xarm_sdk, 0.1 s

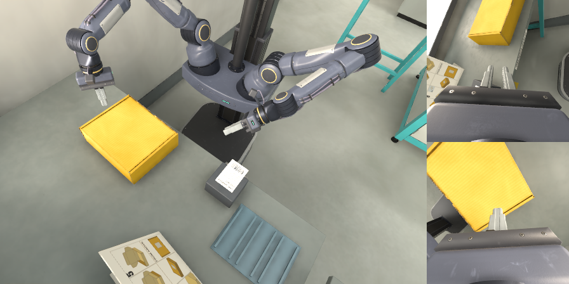R 597 -253 181, 14 19 -97, 78 -62 -1, 0. L 434 183 164, 53 -62 -59, -80 -14 -58, 20. Base. Camera 960 334 927, -50 -19 -84, -51 85 11
right.set_servo_cartesian([596.8, -253.0, 181.3, -179.5, -13.9, 51.4])
right.set_gripper_position(0)
left.set_servo_cartesian([433.9, 182.5, 164.3, -135.4, -34.5, -109.7])
left.set_gripper_position(153)
base.move(0.0, 0.0, 0.0)

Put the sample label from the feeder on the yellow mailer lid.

right.set_servo_cartesian([598.3, -255.4, 181.9, -179.8, -14.0, 51.4])
left.set_servo_cartesian([429.3, 204.4, 156.2, -129.6, -27.4, -108.3])
base.move(0.0, -0.1, 0.0)
